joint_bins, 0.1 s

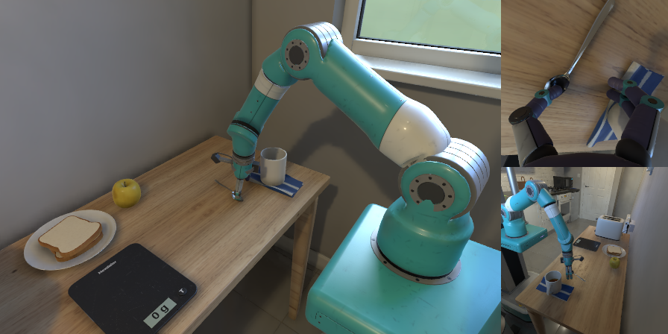R joints 7 54 95 -30 23 74, 527 -87 19, 21 -17 -96, 41 -88 24, 59, tips 0 -37 115, 10 36 116, -10 36 116. Torso joints 532. Camera 58 492 564, 51 -67 -54, -80 -60 0

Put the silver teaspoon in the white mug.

128 128 128 127 129 129 155 128 128 128 128 128 128 128 128 128 128
